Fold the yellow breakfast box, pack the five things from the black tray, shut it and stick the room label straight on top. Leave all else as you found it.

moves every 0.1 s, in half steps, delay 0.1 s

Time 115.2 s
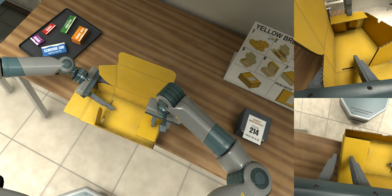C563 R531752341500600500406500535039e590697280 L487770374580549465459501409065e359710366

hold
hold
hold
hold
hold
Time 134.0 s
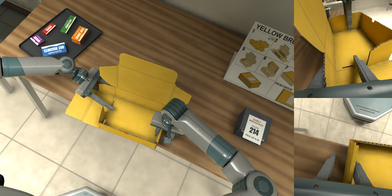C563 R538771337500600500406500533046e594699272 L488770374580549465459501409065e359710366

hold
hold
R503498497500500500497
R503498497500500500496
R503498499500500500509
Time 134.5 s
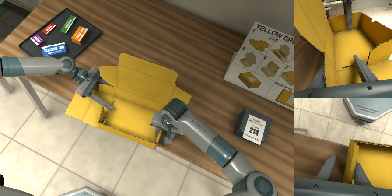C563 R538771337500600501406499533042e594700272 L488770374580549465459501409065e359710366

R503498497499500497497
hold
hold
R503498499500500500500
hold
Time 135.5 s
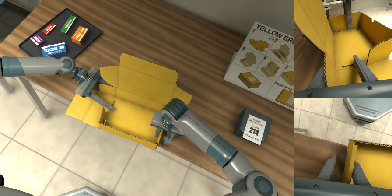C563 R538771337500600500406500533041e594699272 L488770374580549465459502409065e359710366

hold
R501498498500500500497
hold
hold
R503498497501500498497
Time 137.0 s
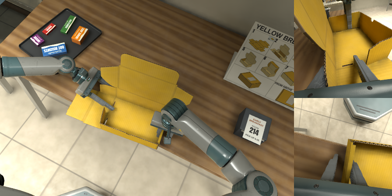C563 R538771337500600500405500533031e594699272 L488770374580549465459501409065e359710366

hold
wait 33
R497498501500500500497
R492498504
R489496507500500500497e493494515
R487496508
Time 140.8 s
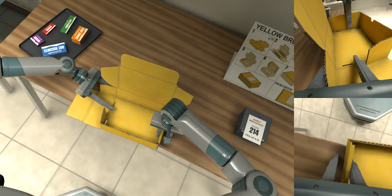C563 R538771337500600500405500533026e593699273 L488770374580549465459502409065e359710366

R487496508500500500497
R485498508
R485496508500500500497
R485496506
R490496505500500500497
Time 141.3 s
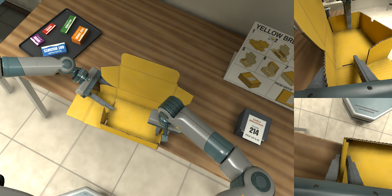C563 R535770339500600500405500533020e592699276 L488770374580549465459501409065e359710366

R493498502
R493498502502500501497
R493498502
hold
hold
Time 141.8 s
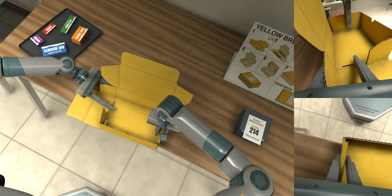C563 R535770339501600500406501533017e591699276 L488770374580549465459501409065e359710366

R497498501499500502491
R500498500499500502491
R500498500500500500495
R500498500500500500495
hold
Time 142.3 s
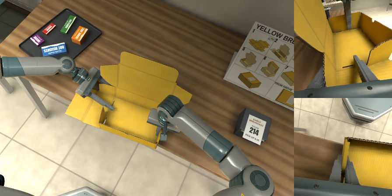C563 R535770339501600500405501533008e591699276 L488770374580549465459501409065e359710366

hold
R500502500
R500504500
R498508499
R498510499
hold
R498512499
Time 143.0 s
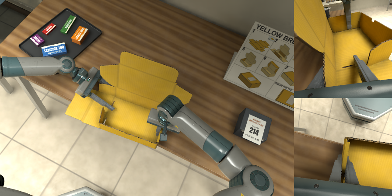C563 R535770339500600500405501533008e591699276 L488770374580549465459502409065e359710366

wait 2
L492498499
L480484504
L453466516
L427446531
L405434545
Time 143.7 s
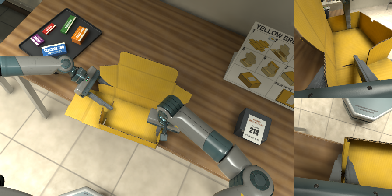C563 R535771339500600500405501532008e591699276 L484768375580550465459502409065e354708365

L396432548e433456480
L393434551
L399436547
L424452534
hold
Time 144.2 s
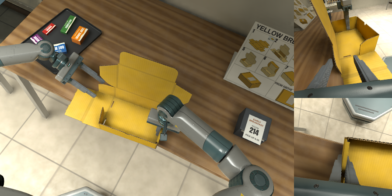C563 R535771339500600500405501532008e591699276 L464756384580550466459503409065e341700361

hold
hold
hold
hold
L505510523501502504460
L510520545499502508460
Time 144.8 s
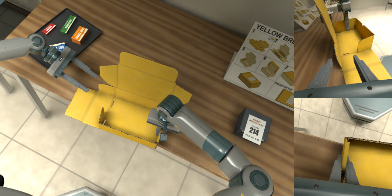C563 R535771339500600500405501532008e591699276 L461753386580550466459503409065e341699361

L518532562501504511460
L524538562500502513471
L536542539501502511500e570510531
L548542514
L556544489
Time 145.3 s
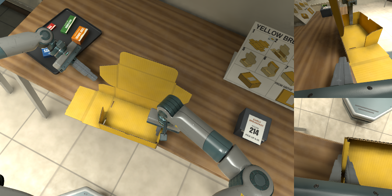C563 R535771339500600500405501532008e591699276 L465760396576555464457500410000e353701366

L555542472
L534530454502496501500
L510516442502492501500
L491504438502488501500
L487500437500486500500
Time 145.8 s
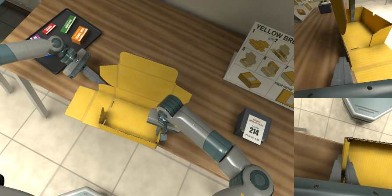C563 R535771339500600500405501532008e591699276 L472766390576556466459500409000e352703366

L493500439500486500500
L501500439500486500500e463486486
L512498439500486500500
L520498439500484500500
L529498442498484499500
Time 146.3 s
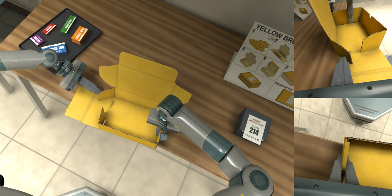C563 R535771340500600500405501532008e591699276 L471766378578556474468500405000e345701363

L538498447498482499500
L546498456498480499500
L551498466500478500500
L547496477500478500500e548440534
L542496482501480498500
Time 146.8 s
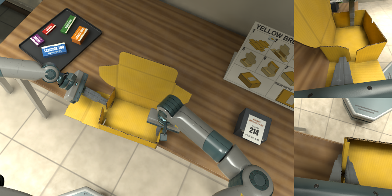C563 R535771340500600500405501532008e591699277 L479767370581556484481500402000e348694366

L536496486501484498500
Re498506499 L535494490498484499500e609370548
L534492498498484499500e638354547
L533494509499480502500e638370536
L530496516501478503500e615410522
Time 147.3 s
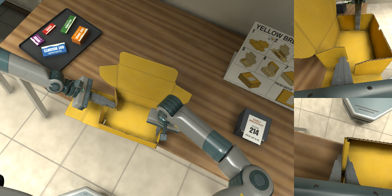C563 R535771340500600500405501532008e591699277 L486766368583555493493499400000e368672374

L529500520501478503500e588446514
L527500519501480503500e568470510
L522502516501482503500
L515502511
hold
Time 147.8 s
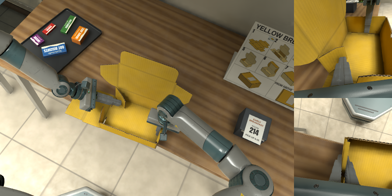C563 R535771340500600500406500533008e591699277 L491766371583556504505499400000e380664376

hold
hold
hold
L499464483501498498500e489482496
L498430468501496498500e482456490
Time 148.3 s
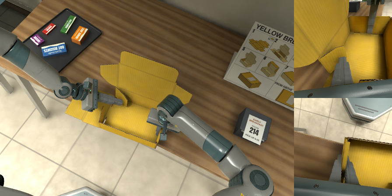C563 R535771340500600500406500533008e591699277 L492766371583556506508500400000e383663376

L500400454501494496500e482432486
L505392445501494496500e493424483
L522410432501494496500
L539434418501494496500
L552460403499492496500
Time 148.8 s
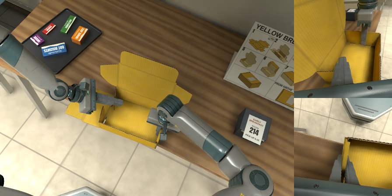C563 R535771340500600500406500533008e591699277 L494748361584554510512500401000e384649374

L561476398499492496500
L566486395499492496500
L569490398501492496500e655500489
L573494406501494496500e685478468
L575494413502494494500e709456440
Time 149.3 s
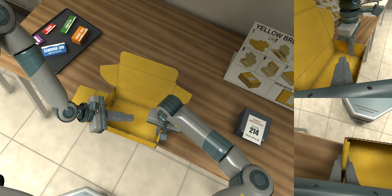C563 R535771340500600500406500533008e591699277 L507745342584552515517500402000e411646372

L573498429500498494500e690458431
L555500453
hold
L511500491
hold
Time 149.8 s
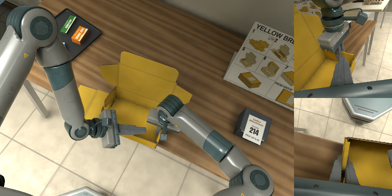C563 R535771340500600500406500533008e591699277 L517745333586549515518499402000e435641363

hold
hold
L518502491501508496500e487522513
L534506486501518492500e476544524
L552510481501524490500
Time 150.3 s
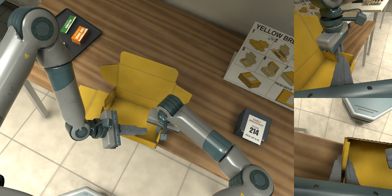C563 R535771340500600500405500533008e591699277 L518745332586549514517499401000e435642364

L561512482502528488500
L567512482502530488500e476568528
L564512483502528488500e466578533
L545508490501522490500
hold
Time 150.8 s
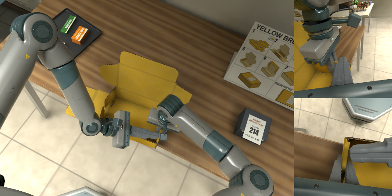C563 R535771340500600500406500533008e591699277 L531748328591542497497500400000e430655369

hold
hold
hold
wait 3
L497498501
hold
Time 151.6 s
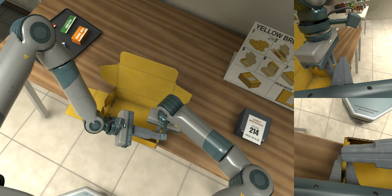C563 R535771340500600499405500533008e591699277 L532748328591540495495500400000e429658371

hold
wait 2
R501510496502500501506 L503504499
L504510499
L504512499
L504510499
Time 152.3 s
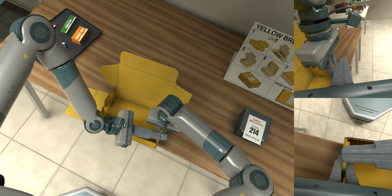C563 R535771340500600500405500533009e591699276 L532749328591540495495500400000e429659371

L503510499
L501510498
L501510498
L498512499
hold
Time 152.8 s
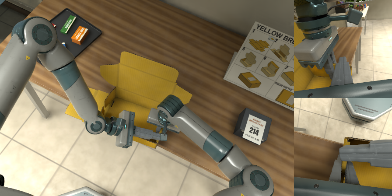C563 R535771340500600500405500533009e591699276 L533750328592539495495500400000e429661371

hold
hold
R501510496500500500508 L496500501
L496492501
L492488499
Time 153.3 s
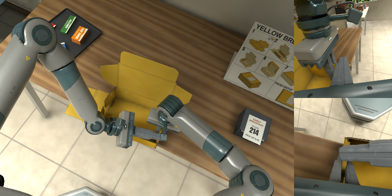C563 R535771340500600500406500533009e591699277 L533750328592539495494500400000e429661371

L487486500
L489492501
L491502501
L496510501e502508501
L496512499
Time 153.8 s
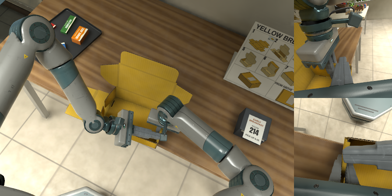C563 R535771340500600500406500533009e591699276 L531749329591540495495500400000e428659371

L498512499
L501514498
hold
hold
L500514500
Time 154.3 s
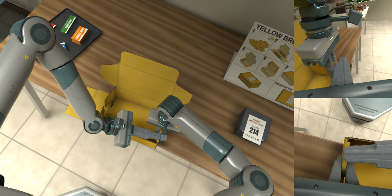C563 R535771340500600500406500533009e592699276 L531750329592539495495500400000e428661371

hold
hold
hold
hold
hold
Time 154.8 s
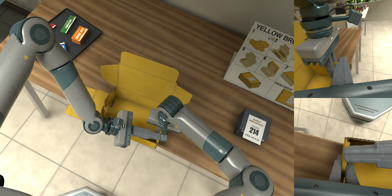C563 R535771340500600500406500533009e592699276 L531750329592538495494500400000e427661372

hold
R499504496500500500507 L501514498
L501516498
L501520498
L501522498
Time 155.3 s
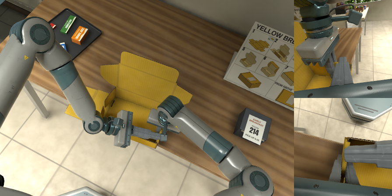C563 R535771340500600501406499533009e592699276 L531750329592538495495500400000e427662372

hold
hold
hold
hold
hold
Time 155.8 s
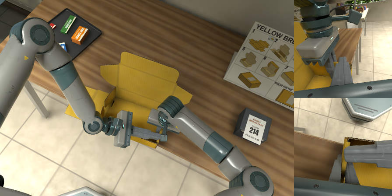C563 R535771340500600501406499533009e592699276 L531750329593537495495500400000e427662372

hold
hold
hold
hold
hold
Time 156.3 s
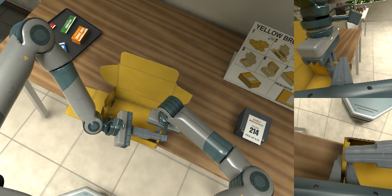C563 R535771340500600501405499533009e592699276 L531750329593537495495500400000e427663372

hold
hold
hold
hold
hold
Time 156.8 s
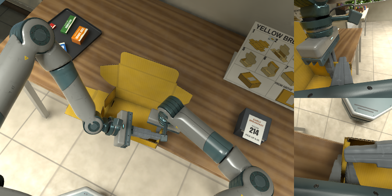C563 R535771340500600501405499533009e592699276 L531750329593537495494500400000e427663372

hold
hold
R499502497499500497509 L501522498
hold
L501524498
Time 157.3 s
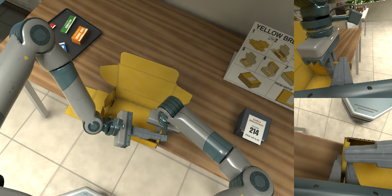C563 R535772340500600501405500533010e592699276 L531750329593537495495500400000e427663372

R499502497 L501524498
L501526498
L500526500
hold
hold
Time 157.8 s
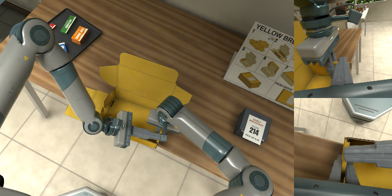C563 R535772340500600500405500533010e591699276 L531750329593537495495500400000e427663372

R499504497500502500504
R499506497
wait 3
L501514498
L501502496
R499502497 L501490496
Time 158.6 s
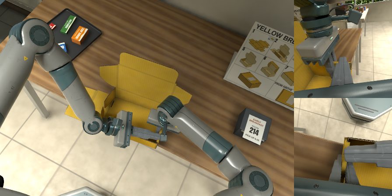C563 R535772340500600500406500533009e591699276 L531750329593537495494500400000e427663372

R499498497 L502482494e514462488
L502480492
hold
L497490495
hold
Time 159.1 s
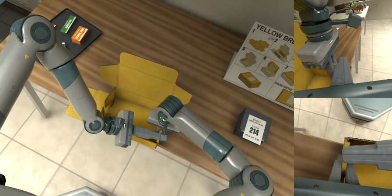C563 R535772340500600500406500533009e592700276 L532748328591540495495500400000e429657370

hold
hold
R499498497500500500514
R499498497500500500509
hold
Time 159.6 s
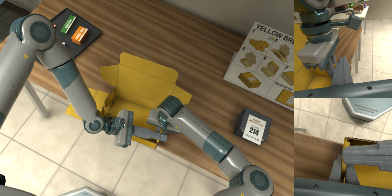C563 R535772339500600500406500533023e592699276 L532748328591540495495500400000e429657370

hold
hold
hold
R498500499500500500482 L466494508511508499500
L433490518523518499500e422490521
L401486527532526500500e372496532
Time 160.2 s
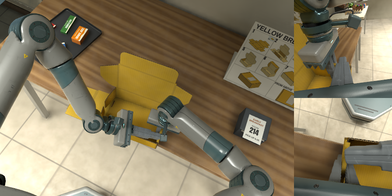C563 R535771339500600500406500533009e592699276 L528747329591540494492504400000e425656371

L385486530536530499500e338506534
L384486527538532500500e323518529
L386490526538532500500e317528519
L390492529539530498500e319532506
L390496534539530498500e319536494
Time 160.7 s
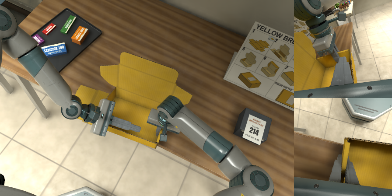C563 R535771339500600500406500533009e592699276 L507745335589542486472528408000e394658376

R498502499 L390498534539530498500e323542482
R498506499 L393500532539530498500
L395500531539530496500
L397504532539528496500
L403506534539526496500
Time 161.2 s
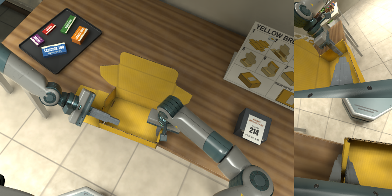C563 R535771339500600500406500533009e591699276 L487745342587544480457551425000e360666372

L407510535537524497500
L407510535537524497500
L402506537539524498500
L395504538539526496500
L393502537539528496500
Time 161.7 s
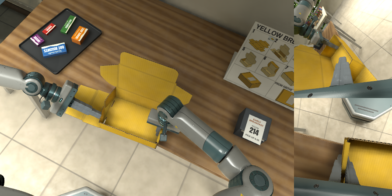C563 R535771339500600500406500533009e591699276 L469747349585548478448568448000e331687357

L393504539539528496500
L396504542539528496500
L398510541541528497500
L399518539542528495500
L400534537542528495500e461492458
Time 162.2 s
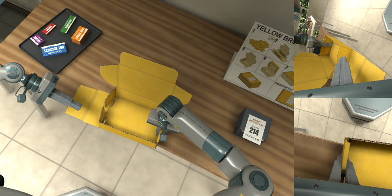C563 R535771339500600500406500533009e591699276 L448748357582552476443579478000e317689344

L400550537539528496500
L405574534537526497500
L414598531532522498500
L431616524528520499500
L448626517526518498500
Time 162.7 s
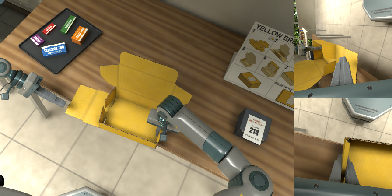C563 R535771340500600500406500533009e591700276 L431763364579555475444583506000e312690338

L465606510520514498500
L480570504513508500500
hold
hold
hold
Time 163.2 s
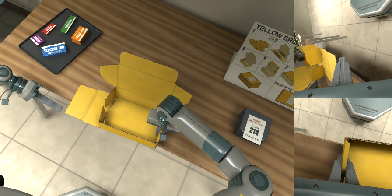C563 R535771340500600500406500533009e591699276 L426776365579557475446582516000e314695339

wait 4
L503498499
hold
hold
L540514488
L572526479502498501500
L573512475
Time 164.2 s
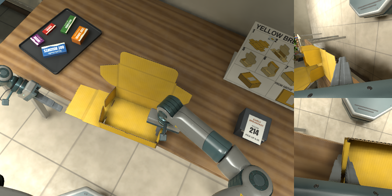C563 R534771340500600500406500533009e591700276 L429777365578557475445582516000e316697341

L549482484
L522452490e500478506
L510436495
L511428497
L519424500
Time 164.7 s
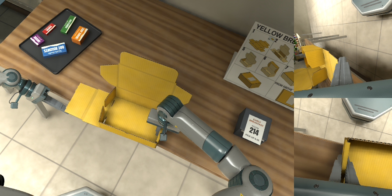C563 R534771340500600500406500533009e591700276 L437773363578557476445582517000e317695343

L528422505500502500500
L540420507
L550426508500504500500
L557432506
L557440506
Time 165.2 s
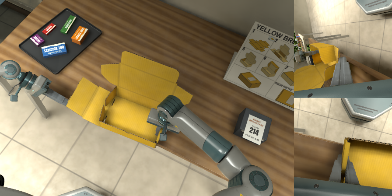C563 R534771340500600500406500534009e591700276 L443759364578558475445582517000e319691345

L557448506500502500500
L558456508503504511500e550480548
R499506496501496498500 L560460509507504523500
L562464510513504538500
L558470508516502543500e591438576
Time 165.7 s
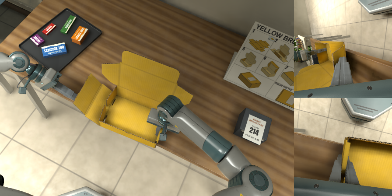C563 R534771340500600500406500534009e591699276 L453750365573563474440578520000e328687354

L542478505514500534500
hold
hold
hold
hold
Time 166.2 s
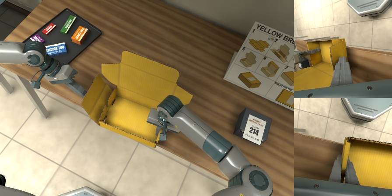C563 R534771340500600500406500534009e592700276 L460747366561576478428565525000e337680361

hold
L509496499505502512500
L516494501509502524500
L525490502512502535500
L528488503514502540500
